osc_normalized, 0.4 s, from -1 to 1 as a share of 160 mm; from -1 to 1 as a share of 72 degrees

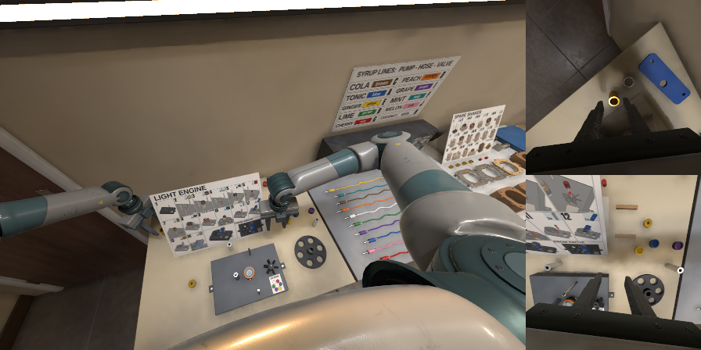R 401 -158 141, -1 0 -100, -13 -99 0, 53. L 570 326 67, -6 -11 -99, 86 -51 0, 46. Base. Camera 131 -21 810, 62 -18 -76, -28 -96 0

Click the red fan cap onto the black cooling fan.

[0.537, -0.245, 0.101, 0.004, -0.004, 0.124, 0.27, 0.000, 0.000, 0.000, 0.000, 0.000, 0.000, 0.29, 0.000, 0.000, 0.000]
